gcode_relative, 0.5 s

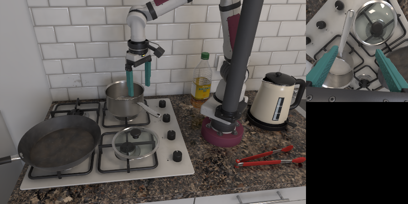R 247 244 242, 0 -1 -100, 0 100 -1, 80. Camera -244 800 652, 52 -67 -54, -79 -62 1

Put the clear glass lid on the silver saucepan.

G91 G1 X-27.6 Y58.4 Z-78.2
